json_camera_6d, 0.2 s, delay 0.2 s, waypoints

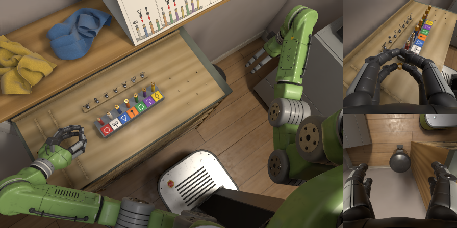R 400 -237 952, -8 27 96, -82 53 -21, 126, tips 18 -74 147, 18 74 147, -18 74 147, -18 -74 147. L -313 65 742, 30 -54 78, 90 43 -4, 0, tips 18 5 146, 18 -6 146, -18 -12 146, -18 13 146. Base. Camera 894, 8 -27 -96
{"right": {"position": [0.400, -0.237, 0.952], "rotation": [0.562, 0.807, -0.181, -0.823, 0.526, -0.214], "gripper": 0.126, "thumb": [0.018, -0.074, 0.147], "index": [0.018, 0.074, 0.147], "middle": [-0.018, 0.074, 0.147], "ring": [-0.018, -0.074, 0.147]}, "left": {"position": [-0.313, 0.065, 0.742], "rotation": [0.315, -0.719, -0.620, 0.900, 0.433, -0.045], "gripper": 0.000, "thumb": [0.018, 0.005, 0.146], "index": [0.018, -0.006, 0.146], "middle": [-0.018, -0.012, 0.146], "ring": [-0.018, 0.013, 0.146]}, "base": [0.000, 0.000, 0.000]}

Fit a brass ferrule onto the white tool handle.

{"right": {"position": [0.400, -0.237, 0.952], "rotation": [0.562, 0.807, -0.180, -0.823, 0.525, -0.215], "gripper": 0.126, "thumb": [0.018, -0.074, 0.147], "index": [0.018, 0.074, 0.147], "middle": [-0.018, 0.074, 0.147], "ring": [-0.018, -0.074, 0.147]}, "left": {"position": [-0.240, -0.008, 0.736], "rotation": [0.312, -0.713, -0.628, 0.898, 0.437, -0.051], "gripper": 0.000, "thumb": [0.019, -0.003, 0.142], "index": [0.018, 0.007, 0.140], "middle": [-0.018, 0.002, 0.141], "ring": [-0.018, -0.001, 0.141]}, "base": [0.000, 0.000, 0.001]}
